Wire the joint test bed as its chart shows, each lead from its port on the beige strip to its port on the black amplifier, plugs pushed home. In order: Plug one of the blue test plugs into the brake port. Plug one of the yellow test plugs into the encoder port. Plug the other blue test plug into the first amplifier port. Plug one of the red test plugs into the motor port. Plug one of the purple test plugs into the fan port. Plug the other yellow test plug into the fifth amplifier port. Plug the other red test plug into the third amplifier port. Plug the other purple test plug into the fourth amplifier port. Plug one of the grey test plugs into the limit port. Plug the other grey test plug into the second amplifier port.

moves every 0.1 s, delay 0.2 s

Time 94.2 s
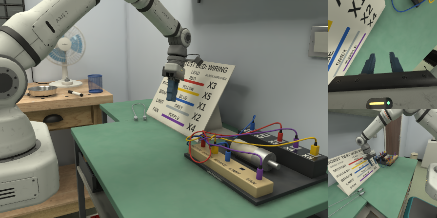C515 R507560511489595472464470412035e462460460

R461517547484515472500
R462518545488515470500
R462520544492515468500
R463522543496513468500
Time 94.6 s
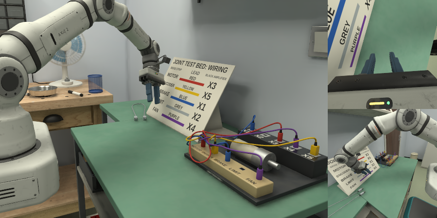C515 R490567531512584447435466432035e450478482

R466527540501509473500
R471530534503505481500
R482527522503501490500
R491521510502500496500
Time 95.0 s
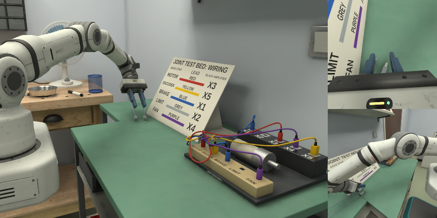C515 R475577548535572440417494445035e436502497

R498511503
hold
hold
hold
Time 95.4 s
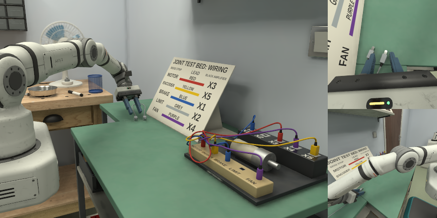C515 R472584553538571441416500446035e431515500

R500502499500499500500
R501506498
R500510499500499500500
R500513499
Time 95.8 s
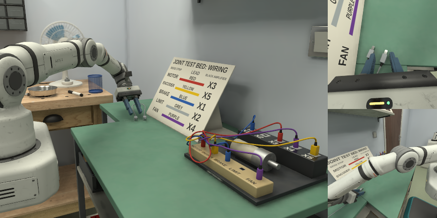C515 R472585552539571441417500445035e431515500

R500512500
R500507500
R500503500
hold
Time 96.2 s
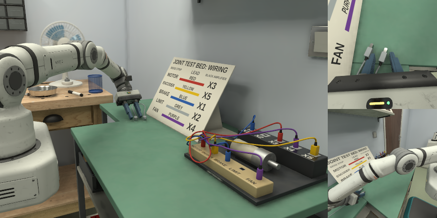C515 R472590552539571442417500444035e431517500

R500500500
R500499500500500500465
hold
hold
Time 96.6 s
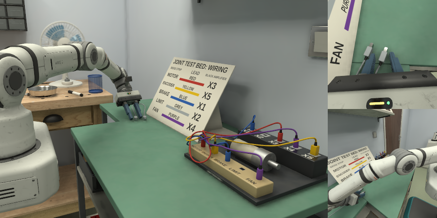C515 R472590552539571442417500444035e431518500

hold
hold
hold
hold
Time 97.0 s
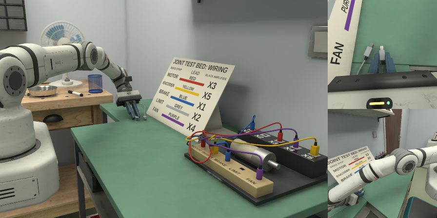C515 R472590552539571442417500444014e431518500

hold
R502489497499499500500
R505477492498498502500
R514463480494494506500
R522458466488489510500
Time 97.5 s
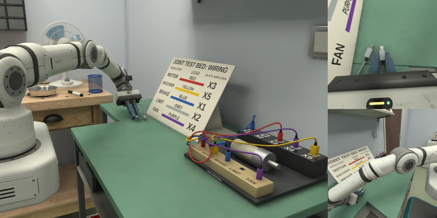C515 R472587551540571441417499444013e431517500

R530460456483481516500
R532467450480475521500
R535473447479472524500
R536477445479471526500
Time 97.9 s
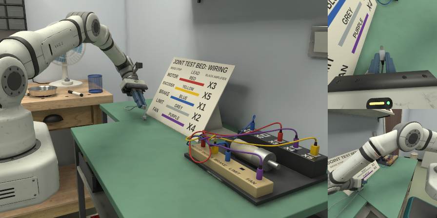C515 R482572537540567437433475431013e436494495

R537481444479471527500
R537483443480472527500
R537485443480473527500
R538487443481474527500
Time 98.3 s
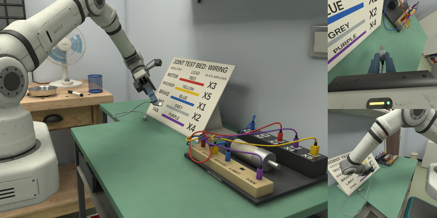C515 R496563515542563435480437425013e442474483

R538490443482474527500
R538491442483475527500
R538492442484475526500
R539494442485475526500
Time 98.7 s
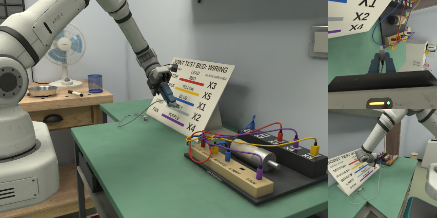C515 R512558491542563435533423446013e450462470

R539496442486475526500
R538497442486476525500
R538499442487476525500
R538501443487476524500
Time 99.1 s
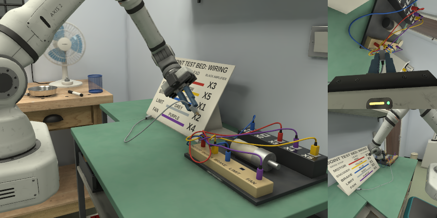C515 R527556467541566437573435480013e458454456

R538503443487475524500
R538506443487475524500
R538510443488476523500
R537515444489478521500
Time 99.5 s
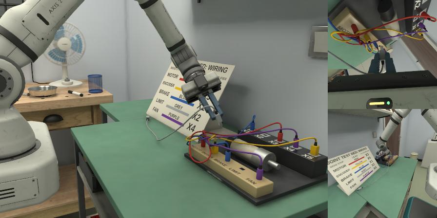C515 R543557443539568439592465519013e465451443

R533521451491484517500
R527526460494491512500
R518526475497496507500
R508521488498499503500
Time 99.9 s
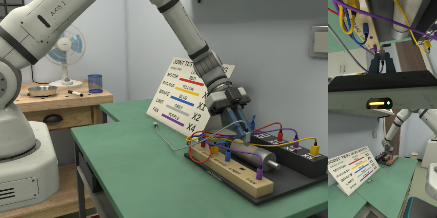C515 R557564422536571439589495546013e476454432

R500514496
R495510498
R491505495
R488502494
